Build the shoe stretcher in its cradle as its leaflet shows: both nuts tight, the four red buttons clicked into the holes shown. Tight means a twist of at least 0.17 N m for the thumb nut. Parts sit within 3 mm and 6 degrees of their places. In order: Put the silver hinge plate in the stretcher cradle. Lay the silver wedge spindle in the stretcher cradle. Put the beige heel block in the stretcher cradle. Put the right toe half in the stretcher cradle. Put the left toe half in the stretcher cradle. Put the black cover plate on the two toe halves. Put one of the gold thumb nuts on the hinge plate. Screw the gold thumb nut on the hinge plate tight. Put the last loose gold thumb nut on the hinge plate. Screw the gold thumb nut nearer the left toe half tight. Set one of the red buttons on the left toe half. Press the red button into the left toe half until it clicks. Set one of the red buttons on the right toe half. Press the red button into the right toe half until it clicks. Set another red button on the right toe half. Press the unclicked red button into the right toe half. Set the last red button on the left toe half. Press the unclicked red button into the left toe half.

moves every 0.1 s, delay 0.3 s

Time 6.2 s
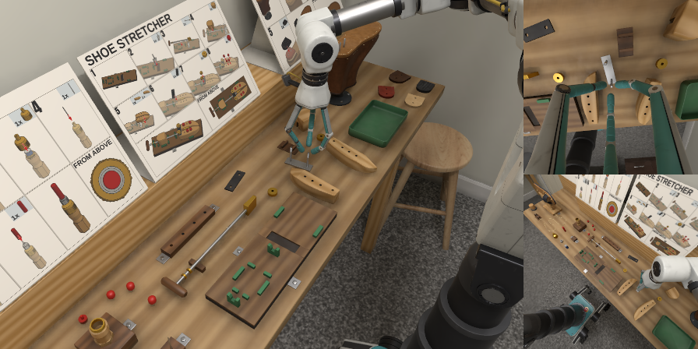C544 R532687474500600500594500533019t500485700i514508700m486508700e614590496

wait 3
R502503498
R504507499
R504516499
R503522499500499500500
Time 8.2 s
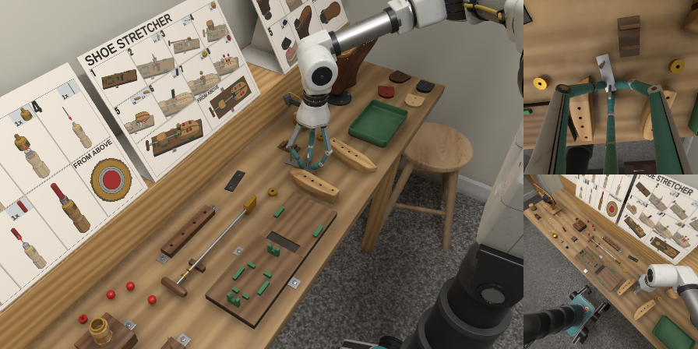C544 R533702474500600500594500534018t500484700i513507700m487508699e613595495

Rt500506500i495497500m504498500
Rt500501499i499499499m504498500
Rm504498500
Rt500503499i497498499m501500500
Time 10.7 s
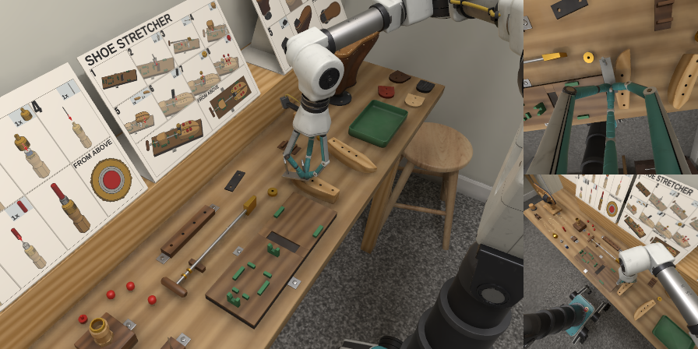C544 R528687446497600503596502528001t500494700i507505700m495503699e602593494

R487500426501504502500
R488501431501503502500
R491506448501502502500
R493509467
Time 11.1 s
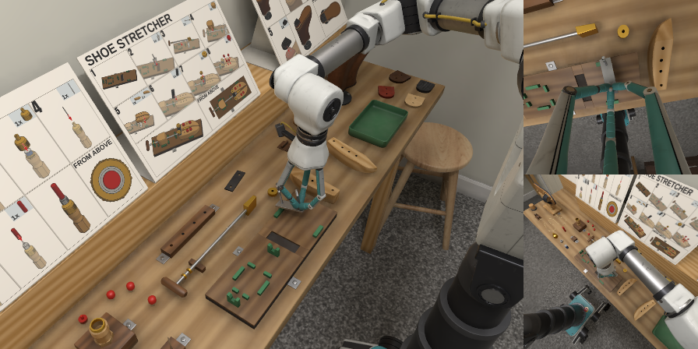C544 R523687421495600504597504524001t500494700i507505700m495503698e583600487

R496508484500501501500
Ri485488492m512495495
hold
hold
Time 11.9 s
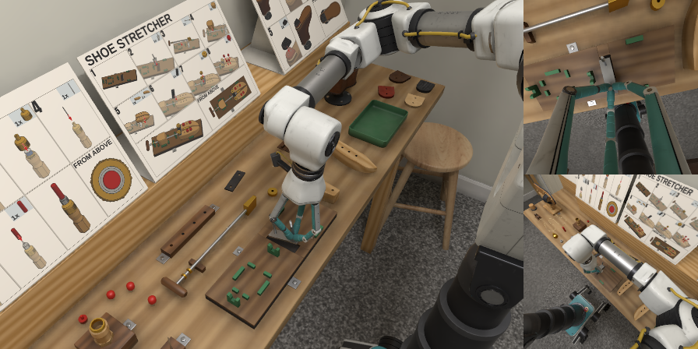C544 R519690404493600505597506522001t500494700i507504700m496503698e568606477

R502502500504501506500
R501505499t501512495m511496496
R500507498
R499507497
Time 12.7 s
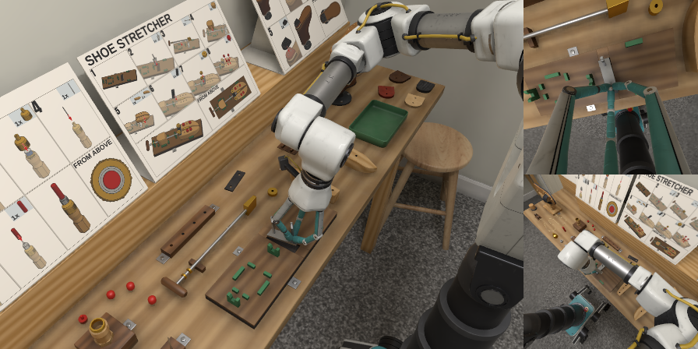C544 R519693404485598510597513521001t500494699i508504700m496503698e568608476

R500499498501501500500
R500500498501502500500
R500500497501504500500
R500501497501504500500
R499501496
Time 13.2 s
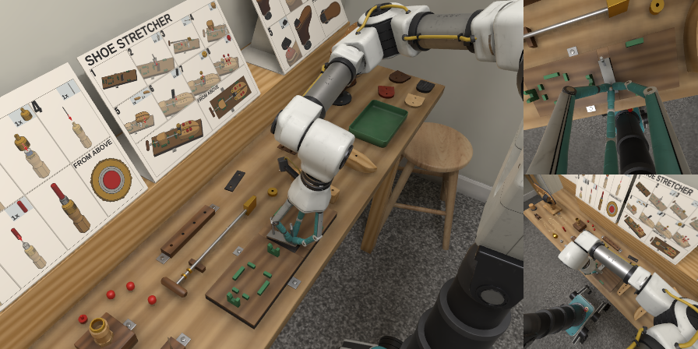C544 R519694405485598510597513522001t500494699i508504700m496503698e568608476

R500501497501502501500t501511495i483489492m510495496
R500501499
hold
hold
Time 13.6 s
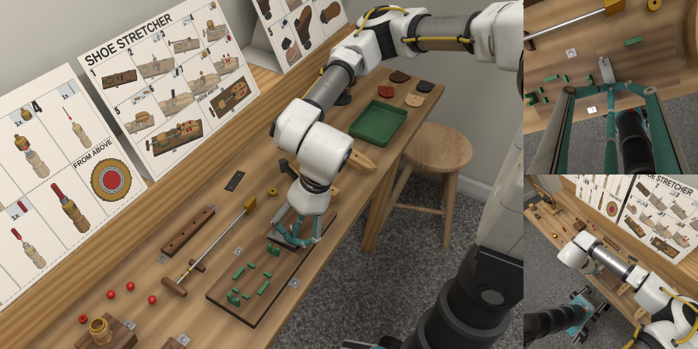C544 R519694404485598512598513517001t500494699i508504700m496503698e567609475

R500500500t501511496m509496497
R500501500
R500502500
R500503499
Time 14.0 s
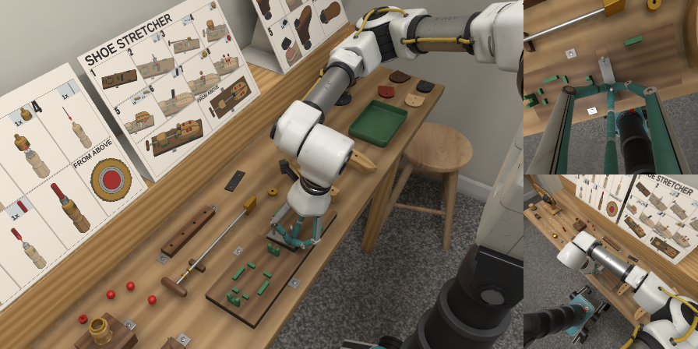C544 R519695404485598513598513517001t500494699i507505700m496503698e567609475

R500504498
R500504498
R501504498
R501504499
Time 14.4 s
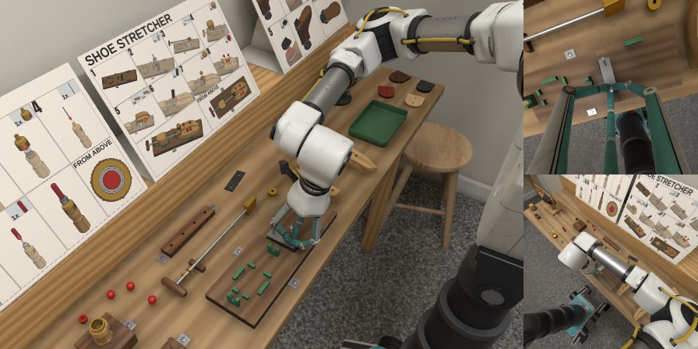C544 R519695405485598513598513517001t500494699i507505700m495503699e567610475

R501504498
hold
hold
hold
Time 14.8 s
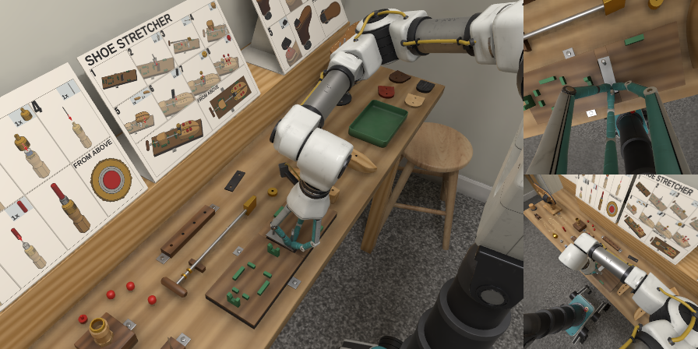C544 R519697404485598513598513517001t500494699i507505700m495503699e567611474

hold
R500495499
R500490499
R500486499
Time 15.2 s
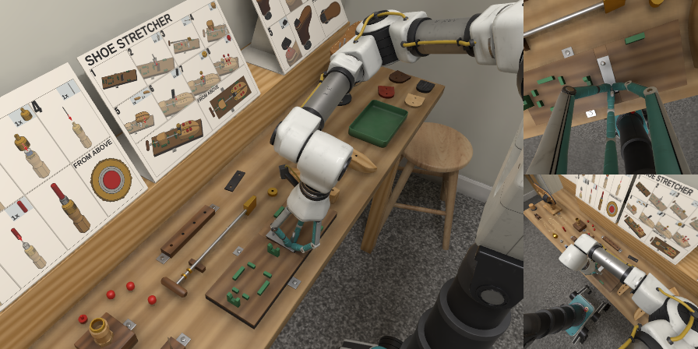C544 R519698404485598513598513517001t500494699i507505700m495503699e567611474

R500484498
R501485497t501510497i483487492m511496496
R501486497
R501490498
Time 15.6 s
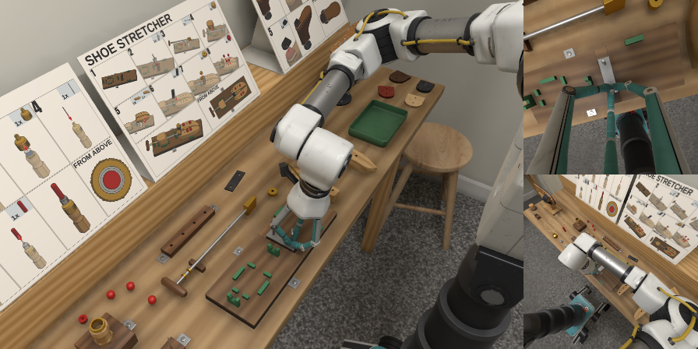C544 R519696404484598513598513517001t500494699i507505700m495503699e567610474

hold
hold
hold
R501499500499500499500
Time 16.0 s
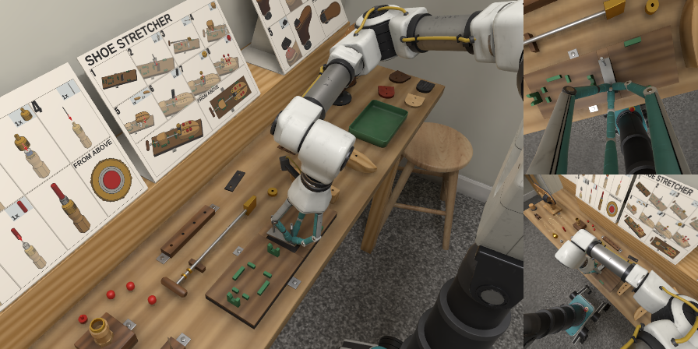C544 R519692404484598513598513517001t500494700i507504700m495503699e566608475

R501499501498499498500
R502501501498499498500t501511496m510496496
R501503501498499499500
R501505499499499499500
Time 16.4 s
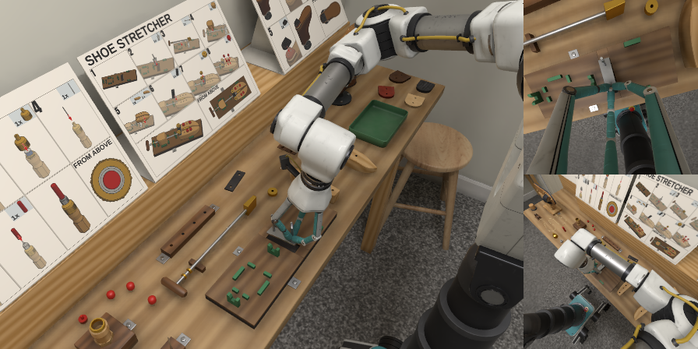C544 R519691404485598512598513517001t500494700i507504700m495503699e566608475

R500505498
hold
hold
hold
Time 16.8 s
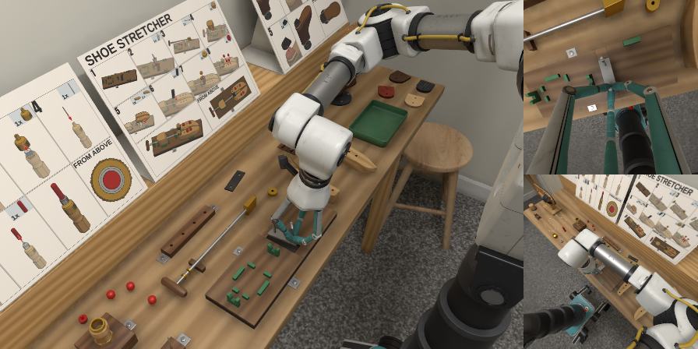C544 R519693404487599510598512517001t500494700i507504700m495503699e568608476

R500499499
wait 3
R501500498501500501500
hold
R501501497502501501500
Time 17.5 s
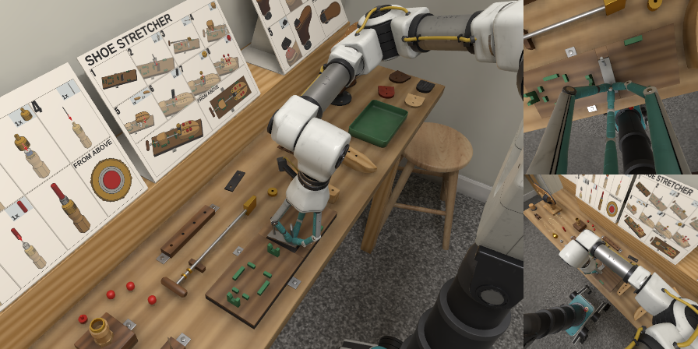C544 R519694404487599510598511518001t500494700i507504700m495503699e568609476

R500502498
hold
hold
R500500500
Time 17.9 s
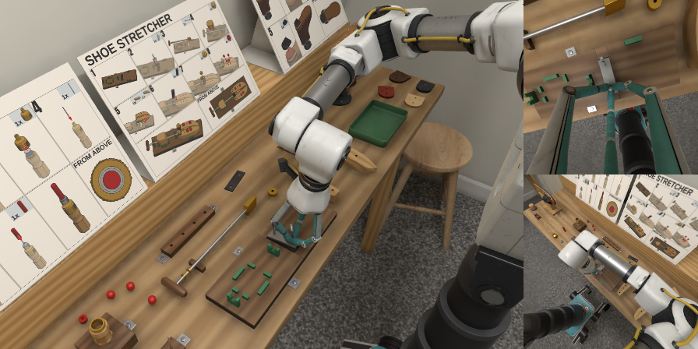C544 R519694404486598511598512518001t500494700i507504700m495503699e567609475

R500500500
R500501500
R500502500
R500504499e501498501
R500504499
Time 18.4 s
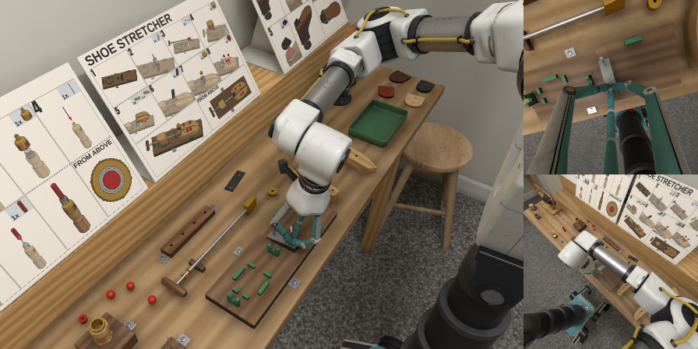C544 R519695404486598512598512517001t500494700i507504700m495503699e567610475

R500504498
R500504498
R500504499
R500504499
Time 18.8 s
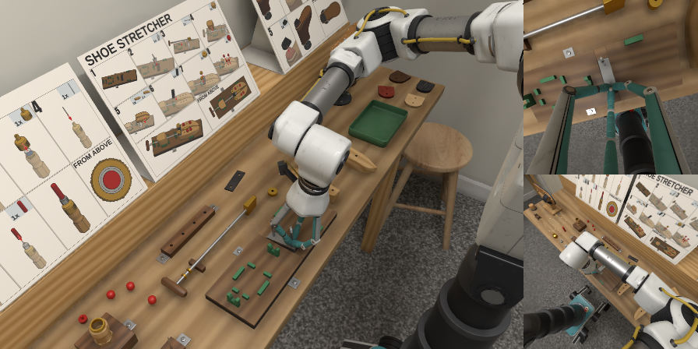C544 R519696404486598511598512517001t500494700i507504700m495503699e567610475

hold
R500501499
hold
hold
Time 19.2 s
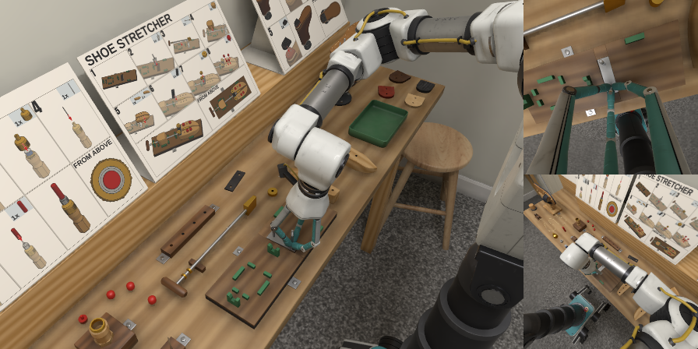C544 R519698404486598511598512517001t500494699i507504700m495504699e567610474

Rt501506498i491494496m505497498
R500497499t500501500i500500501m500500501
R500493499t500499500i501500500m499500500
R501488499t500498500i502500500m499501500
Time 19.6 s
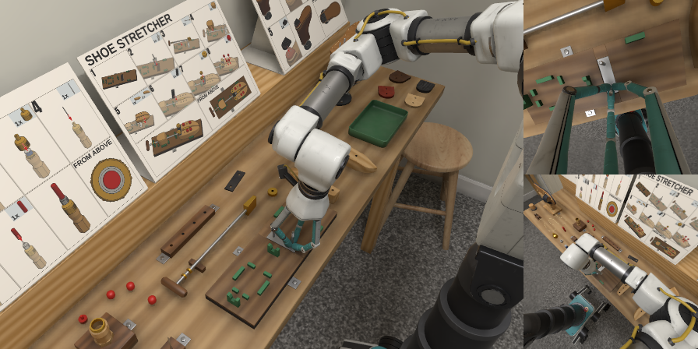C544 R519698404486598512598512517001t500494699i507505700m495504699e567610474

R501477500t500498500i502500499m499501499
R501467500t500497499i502501499m498501499
R500465499t500492500i506504500m493504500
R500470498t500492500i506503500m492504500
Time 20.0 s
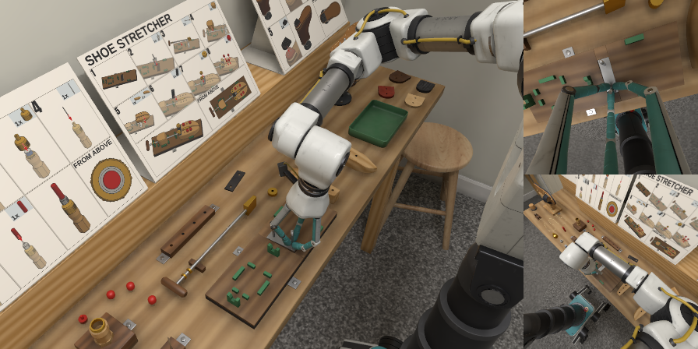C544 R519696404486598511598512517006t500492700i509506700m492505699e567610475

R500481498m495503501
Rt500498500
hold
hold
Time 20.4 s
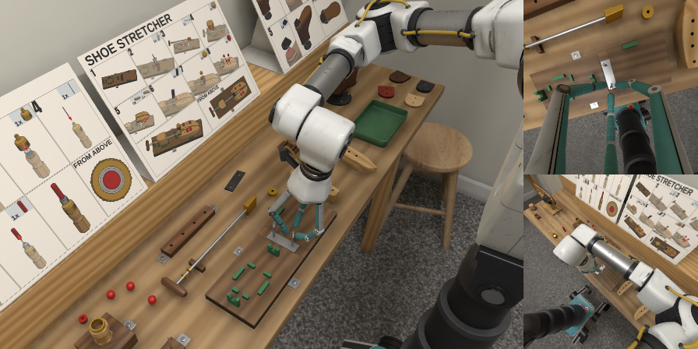C544 R519686404486598511598512517021t500484700i514509700m485509699e566605476

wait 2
Rt500499500m499500500
Rt500488503i510506503m490505503
Rt500463506i532518506m468518506
Rt500439503i553531503m447530503
Rt500438496i555532496m445532496
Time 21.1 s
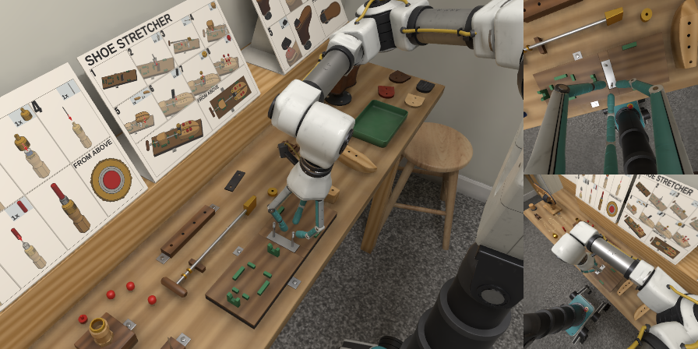C544 R519684405486598512598512517022t500483700i515509700m485509700e566604476

Rt500459493i537521493m463522493
Rt500483496m483510495
hold
hold
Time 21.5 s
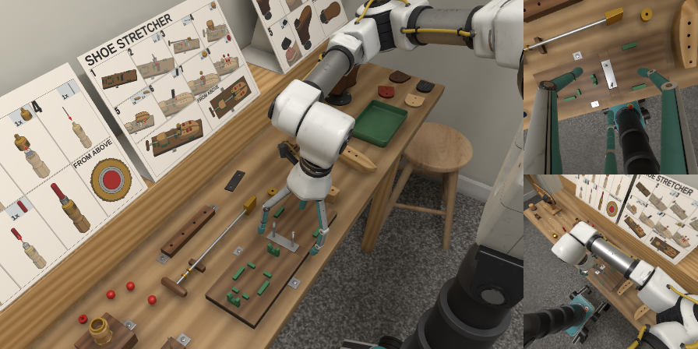C544 R519684404486598512598512517142t500421704i567539705m434538704e566604476

R500493498501492499500t500503500i498499500m503498500
R499487498501483497500t500508500i493496500m508495500
R490483498502469495500t500511500i489494500m510494500
R480485498503458493500t500511500i490494500m510494500
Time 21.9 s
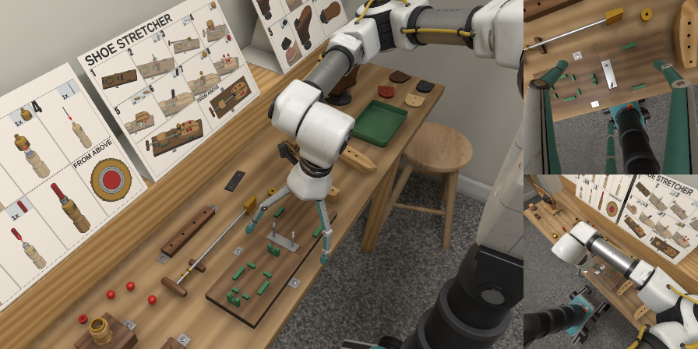C544 R519684404486598511598512517175t500404700i583548699m417548699e566604476

R466491500504450492500t500511500i490494500m510494500
R456497501504447492500t500511500i490494500m510494500
R450502502503446492500t500511500i490495500m510494500
R449504502502445493500t500511500i490495500m510494500
